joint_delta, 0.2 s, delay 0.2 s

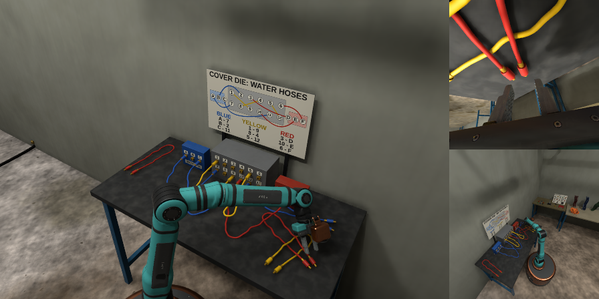R joints 61 6 101 -37 73 95, 271 -640 66, -47 -33 -82, 58 -82 0, 35. Base. Camera -718 -495 1220, 80 19 -57, 22 -97 0

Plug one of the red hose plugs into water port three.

R527511508545463465496 B500500500
